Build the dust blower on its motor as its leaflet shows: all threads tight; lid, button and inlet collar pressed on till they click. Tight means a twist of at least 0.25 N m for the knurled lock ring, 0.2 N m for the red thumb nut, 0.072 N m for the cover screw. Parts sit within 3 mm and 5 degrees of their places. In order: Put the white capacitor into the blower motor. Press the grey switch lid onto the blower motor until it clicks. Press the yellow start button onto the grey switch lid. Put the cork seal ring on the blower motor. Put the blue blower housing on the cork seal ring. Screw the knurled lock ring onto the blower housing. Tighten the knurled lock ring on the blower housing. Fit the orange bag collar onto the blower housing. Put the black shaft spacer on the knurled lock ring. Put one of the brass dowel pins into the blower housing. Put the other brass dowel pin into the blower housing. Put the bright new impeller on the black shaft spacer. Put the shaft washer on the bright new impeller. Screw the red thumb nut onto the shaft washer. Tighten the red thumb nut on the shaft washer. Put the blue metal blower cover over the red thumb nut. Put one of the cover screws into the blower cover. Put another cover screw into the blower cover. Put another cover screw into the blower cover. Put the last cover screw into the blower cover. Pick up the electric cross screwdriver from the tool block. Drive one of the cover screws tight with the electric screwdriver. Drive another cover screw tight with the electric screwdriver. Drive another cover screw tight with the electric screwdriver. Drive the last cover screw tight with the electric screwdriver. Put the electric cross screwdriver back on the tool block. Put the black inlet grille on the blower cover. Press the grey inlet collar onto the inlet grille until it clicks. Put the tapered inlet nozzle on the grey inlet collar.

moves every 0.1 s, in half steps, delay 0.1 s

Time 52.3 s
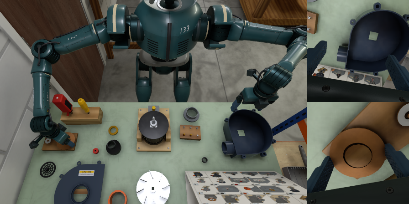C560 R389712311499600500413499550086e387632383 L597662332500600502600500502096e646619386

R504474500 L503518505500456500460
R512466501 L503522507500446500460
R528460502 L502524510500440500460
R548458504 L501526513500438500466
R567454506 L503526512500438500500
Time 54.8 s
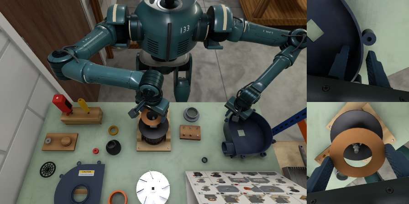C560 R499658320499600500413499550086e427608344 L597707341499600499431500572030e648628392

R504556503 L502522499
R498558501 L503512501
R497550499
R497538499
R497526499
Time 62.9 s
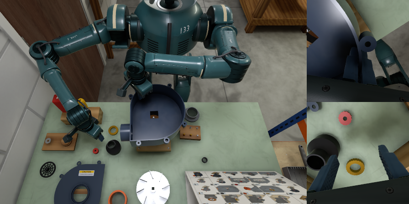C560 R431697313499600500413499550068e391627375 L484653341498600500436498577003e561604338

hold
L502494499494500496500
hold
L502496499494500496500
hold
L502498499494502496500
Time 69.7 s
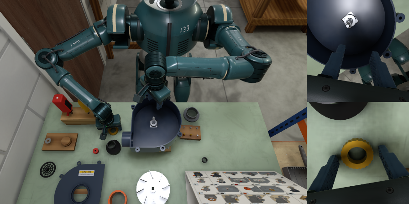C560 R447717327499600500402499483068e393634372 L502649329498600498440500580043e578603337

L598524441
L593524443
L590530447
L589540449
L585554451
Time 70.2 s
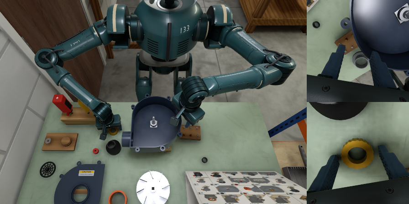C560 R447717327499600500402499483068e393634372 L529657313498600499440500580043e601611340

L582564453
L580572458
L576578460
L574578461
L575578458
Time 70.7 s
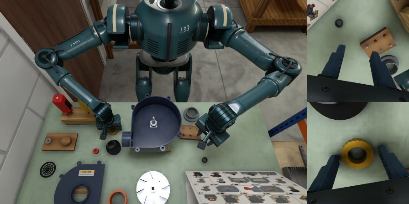C560 R447717327499600500402499483068e393634372 L552675301498600499440500580043e614621345

L567570464e519524513
L553560473
L535546481
L521534488
L510522493
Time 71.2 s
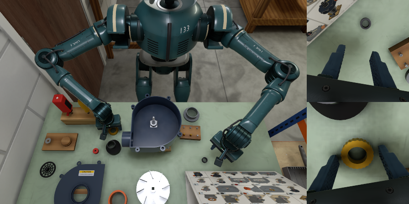C560 R447717327499600500402499483068e393634372 L568693292498600499440500580043e618628348

L503512496
hold
hold
L498500501
hold
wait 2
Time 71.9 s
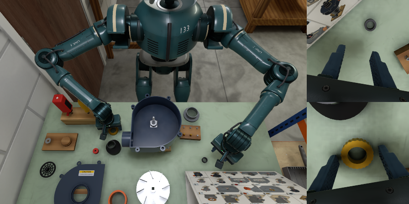C560 R447717327499600500402499483068e393634372 L569696291498600499440500580043e618630348

hold
L498502501
hold
L500500500
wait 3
R501502497
hold
R501500497497500499471
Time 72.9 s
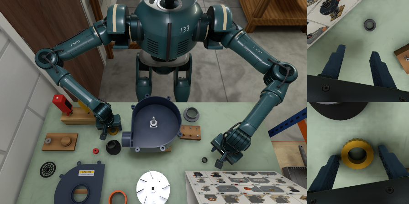C560 R447717327499600500402499483068e393634372 L569696291498600499440500580043e618630348

hold
R500500500500500500500
hold
hold
hold
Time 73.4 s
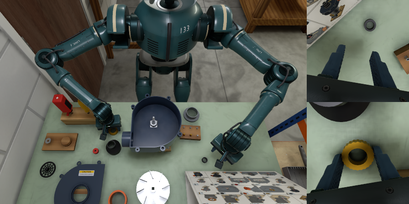C560 R447717326500600499402499483051e393634372 L569696291498600499440500580043e618630348

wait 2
R500498500
R500496500
R500492500
R502484499
R505472497500498500500
R509452496500496500500
R513430494500496500500
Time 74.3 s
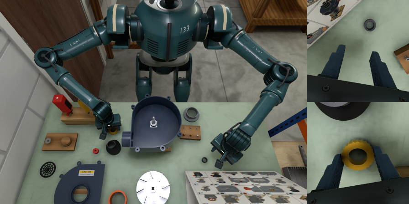C560 R448713326500600499402499482051e393633373 L569696291498600499440500580043e618630348

R518408496500494500500
R523394498501490502500
R528388498503488501500e507458488 Le500498500
R530390497502488499500e512458483
R531390494500490500500e514456482
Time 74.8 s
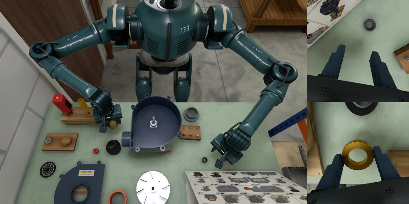C560 R453688325499600499403499475051e393624371 L569696291498600499440500580043e618630348

R532390494500488500500
R536396496500486500500
R540402496500484500500
R554416497500480500500
R569428496500476500500
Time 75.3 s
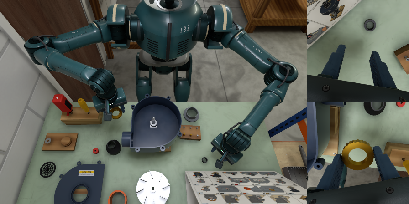C560 R463658324500600499407499463051e399613365 L569696291498600499440500580043e618629348

R586448490501470502500e566462447
R598466487500464500500e578464445
R598488487500462500500
R591508490500464500500
R573530490499472498500
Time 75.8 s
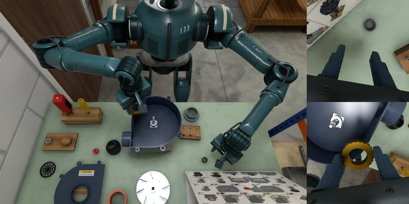C560 R487646322499600499423499436051e418604351 L569696291498600499440500580043e618629348

R556548491499480498500
R534560493499488498500
R516566497500494500500
R505566502
R504562503
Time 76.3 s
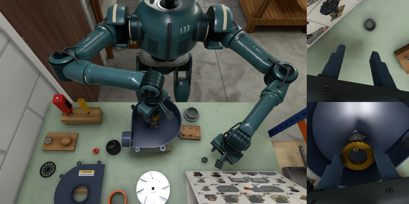C560 R500659320499600499435499424051e428610343 L569696291498600499440500580043e618629348

R501554502
R500544500e499514498
R500530500
R501516502
R501508502500498500500
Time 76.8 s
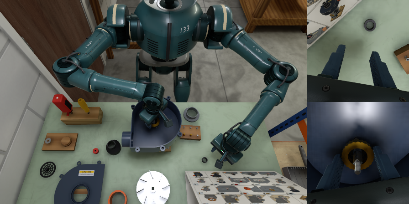C560 R501673321499600499435499424051e428616342 L569696291498600499440500580043e618629348

R500502500
hold
hold
R498500501
R498502501
R499504503
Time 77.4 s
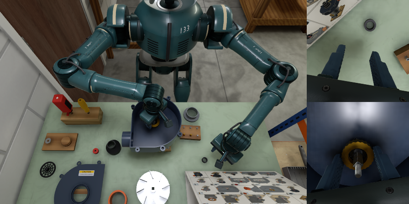C560 R501674321499600499436499423051e428616342 L569696291498600499440500580043e618629348

R501508502
R501510502
R500510500
R498510501
R498510501
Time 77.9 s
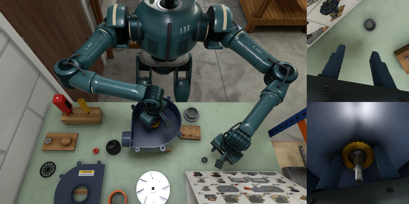C560 R501677321499600499436499423051e428617342 L569696291498600499440500580043e618629348

R501508502
R500498500
hold
hold
R501500502
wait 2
R501498502500544500500
R501498502500588500500
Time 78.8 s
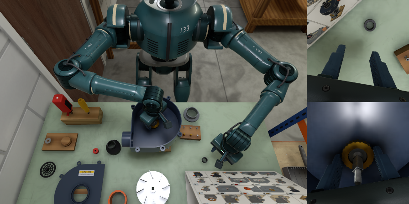C560 R501677321499600499436499423051e428618342 L569696291498600499440500580043e618629348

R501498502500604500500
R501496502500604500500
R498496501500604500500e503486501
R498496501498604501500
R498496501498602501500
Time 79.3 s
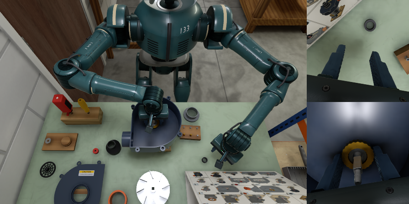C560 R500677320499600500400499505051e428617342 L569696291498600499440500580043e618629348

R498496501501602502500
R498496501501604502500
R498498501501604502500
R498498501501602502500
R498498501501604502500e503486501
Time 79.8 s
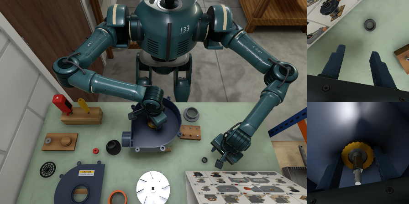C560 R499677321499600501449499586051e428616343 L569696291498600499440500580043e618629348

R496498502501602502500
R496498502501604502500
R496498502501604502500
R496498502501604502500
R496498502501604502500
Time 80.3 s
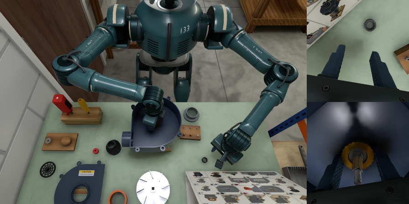C560 R498678322500600501543499590051e428613343 L569696291498600499440500580043e618629348

R496498502501604502500e501486502
R496498502501602502500
R498498501501602502500
R498498501501604502500
R496498502501604502500e504482503
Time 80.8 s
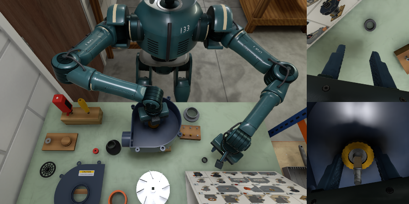C560 R499678322501600501599499513051e429611343 L569696291498600499440500580043e618629348

R496498502501602502500
R498498501501602502500
R499498503501604502500
R499498503501604502500
R499498503501604502500
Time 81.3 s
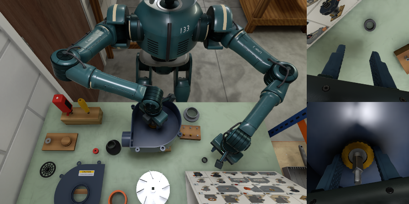C560 R500678322501600500566499424051e429608343 L569696291498600499440500580043e618629348

R500496500501594502500
R500496500501558502500
R500496500500520500500
hold
hold
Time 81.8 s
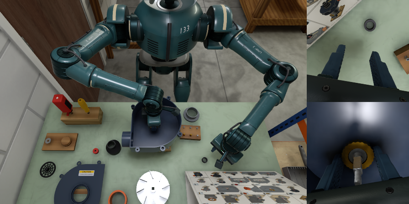C560 R501678322500600499506499400051e430606344 L569696291498600499440500580043e618629348

R500498500
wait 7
R500498500500498500514
R500498500500484500507
R499498503502464499500
R499500503502436499500
R500502500500410500500
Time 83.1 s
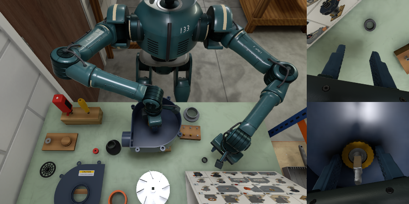C560 R501677322501600500519499402058e430606344 L569696291498600499440500580043e618629348

R500502500500400500500
R500500500500398500500
R500502500500398500500
R503502501500398500500e499508498
R502500499500398500500
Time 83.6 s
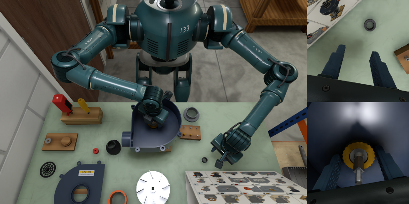C560 R500678323501600501594500465058e429610343 L569696291498600499440500580043e618629348

R500498500500398500500
R498498501500398500500
R498500501500398500500
R500500500500398500500e500502500
R502500499500398500500
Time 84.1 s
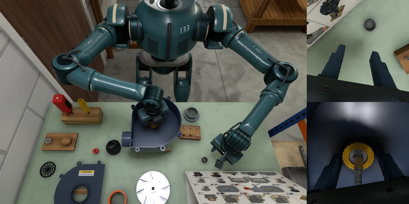C560 R498677323500600501587500550058e428613343 L569696291498600499440500580043e618629348

R502500499500398500500
R500500500502398499500
R500498500502398499500
R500500500500400500500
R501502502500398500500e502500499
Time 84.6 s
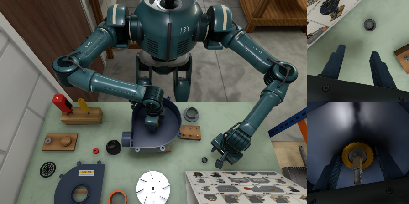C560 R498677321499600501507499600058e428615343 L569696291498600499440500580043e618629348

R501502502500398500500
R502500499499398498500
R501502497500398500500
R499500498500398500500
R500500500500398500500
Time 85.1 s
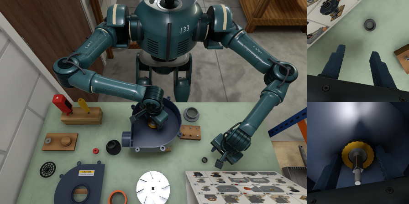C560 R499678320499600500421499561058e428616342 L569696291498600499440500580043e618629348

R499500503500400500500
R498500501500398500500
R498500501500398500500e498500501
R500500500500406500500
R500500500500442500500
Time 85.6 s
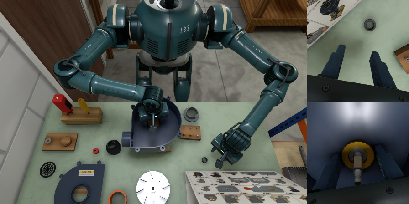C560 R500678321500600499405499469058e427618342 L569696291498600499440500580043e618629348

R500500500500480500500
hold
R500500500500500500480
hold
hold
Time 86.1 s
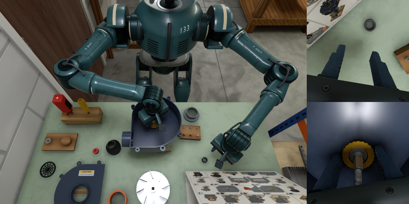C560 R500678321500600499416499445053e427618342 L569696291498600499440500580043e618629348

hold
R500500500500508500500
R502500499500546500500
R502500499500584500500
R502500499500602500500
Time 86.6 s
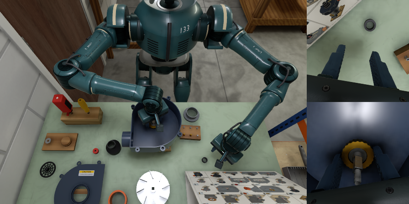C560 R500678321500600499409499459051e427618342 L569696291498600499440500580043e618629348

R500500500500606500500e503488501
R499500498500606500500
R499500498500606500500
R499500498500606500500
R499500498500606500500
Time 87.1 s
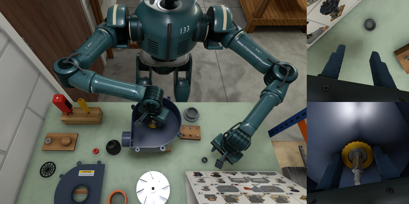C560 R499678320499600500416499554051e428616343 L569696291498600499440500580043e618630348

R499500498500606500500
R499500498500606500500e503486501
R498500501500604500500
R498500501500606500500
R496500502500606500500
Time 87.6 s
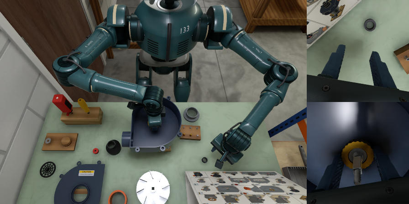C560 R499678321500600501500499600051e428614343 L569696291498600499440500580043e618630348

R497500504500606500500
R497500504503604501500
R497500504503604501500
R497500504502606499500e501486502
R500500504502606499500
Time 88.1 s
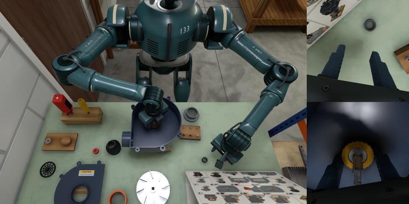C560 R499678322500600501585499553051e428613343 L569696291498600499440500580043e618630348

R500500504502604499500
R500500504502604499500
R500500504502604499500
R500500504502606499500
R502500504502606499500e505484502
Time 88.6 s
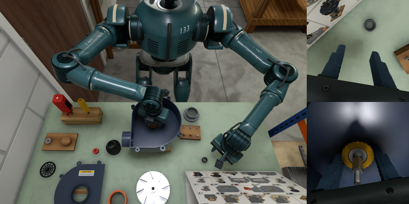C560 R500678322501600500590499456051e429610343 L569696291498600499440500580043e618629348

R502500504500604500500
R502500504500606500500
R504500503500598500500
R504500503499560498500
R503500501499520498500
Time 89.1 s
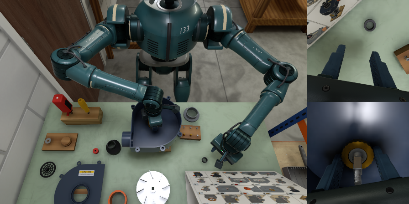C560 R500678322500600499512499401051e430607344 L569696291498600499440500580043e618629348

hold
hold
R503500501500482500514
R503500501500460500508
R502500499500430500500
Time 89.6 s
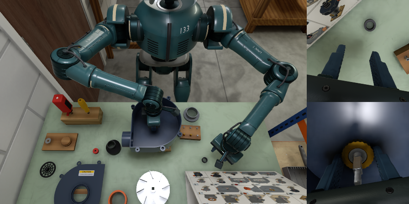C560 R501678322501600499508499400055e430607344 L569696291498600499440500580043e618629348

R500498500500406500500
R500498500500394500500
R500500500500392500500
R498502501500392500500e496508500
R498502501500392500500
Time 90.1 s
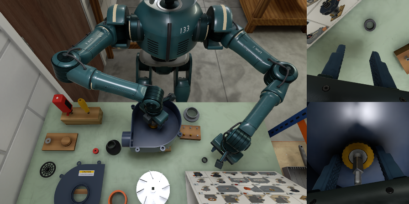C560 R500678323501600500581499441059e429610343 L569696291498600499440500580043e618629348

R498502501500392500500
R500500500500392500500
R502498499500392500500
R502500499500392500500e502502499
R502502499500392500500
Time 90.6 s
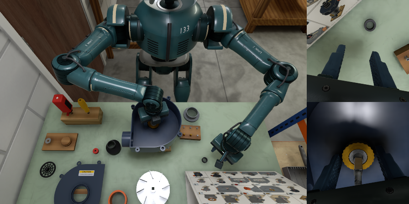C560 R499678323500600501592499539059e428613343 L569696291498600499440500580043e618629348

R501500502500392500500
R501500502500390500500
R500498500500392500500
R499500498500392500500
R499502498500392500500
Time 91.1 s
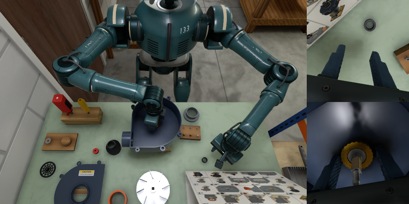C560 R498678322499600501512500599059e428615343 L569696291498600499440500580043e618630348

R499500498500394500500e502500499
R500500500500392500500
R501500502500392500500
R501500502500392500500
R500500500500392500500
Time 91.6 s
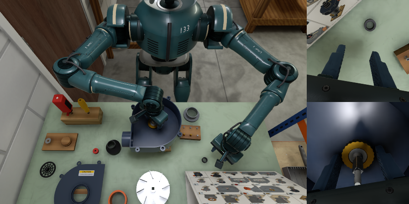C560 R499678320499600500421500561059e428616342 L569696291498600499440500580043e618629348

R500500500500400500500
R500500500500438500500
R500500500500478500500
hold
R500500500500500500480
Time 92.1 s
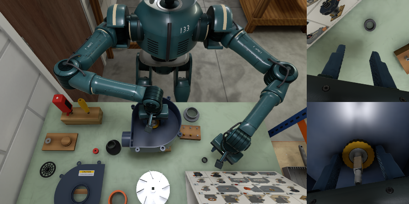C560 R500678320500600499400500497059e427618342 L569696291498600499440500580043e618629348

hold
hold
hold
R500500500500508500500
R500500500500544500500e504492500
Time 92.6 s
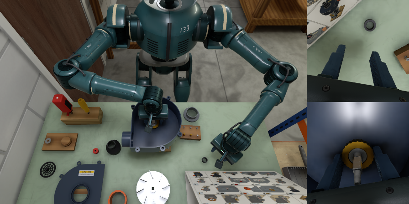C560 R500678320500600499400500496050e427618342 L569696291498600499440500580043e618629348

R500500500500582500500
R500500500500600500500
R500500500500602500500
R500500500500602500500
R500500500500602500500e500492500
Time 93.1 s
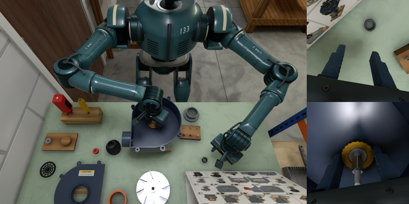C560 R499678320499600500423500563050e428617343 L569696291498600499440500580043e618630348

R500500500500602500500
R498500501500604500500
R498500501500604500500e501488502
R499500503500602500500
R496500502500602500500
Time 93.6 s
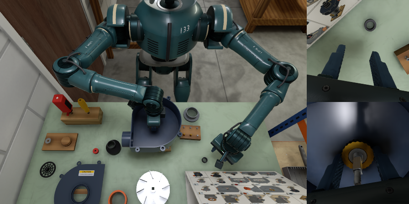C560 R498678321500600501519500598050e428614343 L569696291498600499440500580043e618629348

R496502502502602499500
R497502504502602499500
R499502503501604502500
R500502500501602502500e504486500
R498502501500602500500
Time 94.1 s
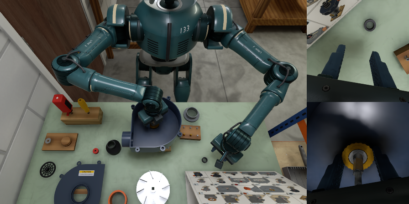C560 R499678322501600501588499547049e428613343 L569696291498600499440500580043e618629348

R498500501500602500500
R498500501500604500500
R498500501502602499500
R497500499502602499500
R498500501500604500500e505484502
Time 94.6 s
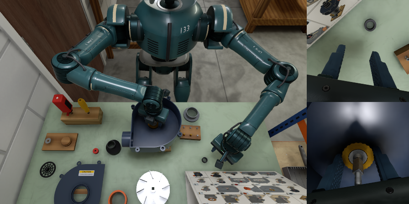C560 R500678323501600500589499454049e429611343 L569696291498600499440500580043e618629348

R498500501500602500500
R498500501500602500500
R498500501500594500500
R498500501500558500500
R498500501500520500500
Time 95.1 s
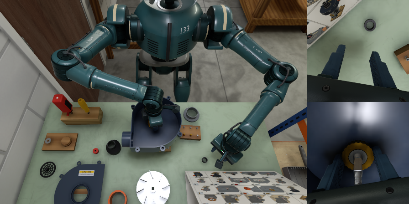C560 R501678322501600499513499401049e429608343 L569696291498600499440500580043e618629348

hold
hold
R498500501500484500515
R498500501500462500509
R500500500500430500500
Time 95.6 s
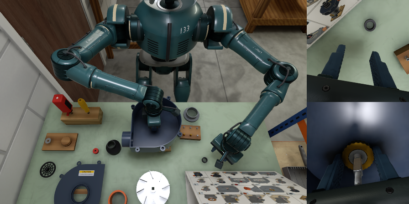C560 R501678322501600499508499400053e429608343 L569696291498600499440500580043e618629348

R500500500500404500500
R500500500500394500500e497506499
R500500500500390500500
R502500499500392500500
R500500500500392500500
